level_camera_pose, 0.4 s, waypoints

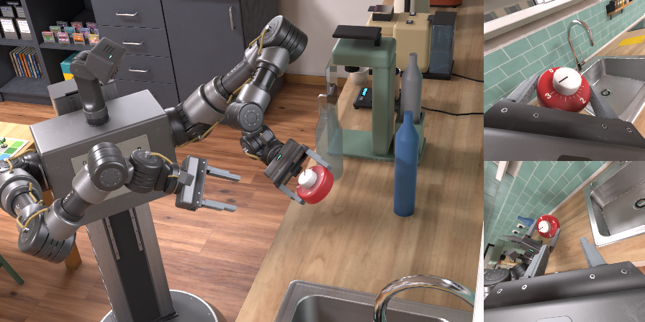R -117 914 1174, 88 46 11, -18 55 -81, 60. L 68 967 1255, 60 9 -80, -67 60 -44, 93. Camera 1228, -6 58 82, 99 10 0
R471729543588546511482555419060 L517742564560509420433560456093

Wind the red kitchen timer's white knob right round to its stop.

R471728544588546512482555418060 L532741585576527441436516425083
